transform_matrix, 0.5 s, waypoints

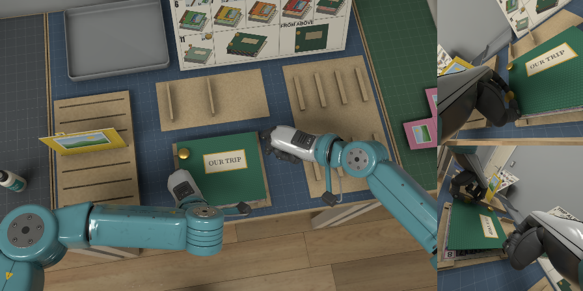R 524 -288 81, 14 32 -94, 61 72 33, 0, tips 21 44 80, 18 46 124, 6 43 74. L 461 -103 44, 1 0 -100, -92 -40 -1, 8, tips 18 -30 107, 18 -62 108, 7 -45 62. Base. Camera 275 -143 979, 29 -4 -95, -14 -99 0
right matrix: -0.778 0.613 0.138 0.524 0.621 0.717 0.316 -0.288 0.094 0.332 -0.939 0.081; gripper: 0.000; thumb: 0.021 0.044 0.080; index: 0.018 0.046 0.124; middle: 0.006 0.043 0.074
left matrix: 0.397 -0.918 0.007 0.461 -0.918 -0.397 -0.001 -0.103 0.004 -0.006 -1.000 0.044; gripper: 0.008; thumb: 0.018 -0.030 0.107; index: 0.018 -0.062 0.108; middle: 0.007 -0.045 0.062
base: 0.000 0.000 0.000

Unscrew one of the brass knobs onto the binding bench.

right matrix: -0.778 0.613 0.138 0.525 0.621 0.717 0.316 -0.288 0.094 0.331 -0.939 0.081; thumb: 0.021 0.044 0.081; index: 0.017 0.047 0.125
left matrix: 0.398 -0.917 0.005 0.461 -0.917 -0.398 -0.001 -0.102 0.003 -0.004 -1.000 0.043; gripper: 0.013; thumb: 0.018 -0.026 0.107; index: 0.018 -0.065 0.108
